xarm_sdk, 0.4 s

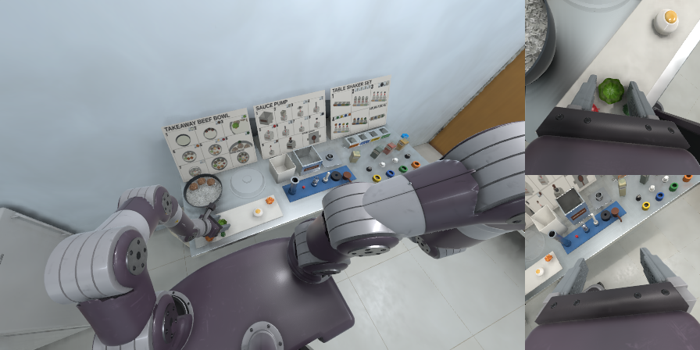R 102 -492 301, 58 -32 -75, -48 -88 1, 94. L 372 20 29, 26 -51 -82, -89 -45 0, 55. Base. Camera 6 -29 884, 52 -21 -83, -38 -92 0
right.set_servo_cartesian([101.9, -491.9, 300.7, 179.6, -41.8, -28.1])
right.set_gripper_position(850)
left.set_servo_cartesian([371.8, 19.6, 29.3, -180.0, -34.9, -63.2])
left.set_gripper_position(498)
base.move(0.0, 0.0, 0.0)

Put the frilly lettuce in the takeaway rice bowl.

right.set_servo_cartesian([102.1, -491.8, 300.7, 179.5, -41.8, -28.1])
left.set_servo_cartesian([371.6, 19.7, 29.1, -180.0, -34.9, -63.2])
left.set_gripper_position(431)
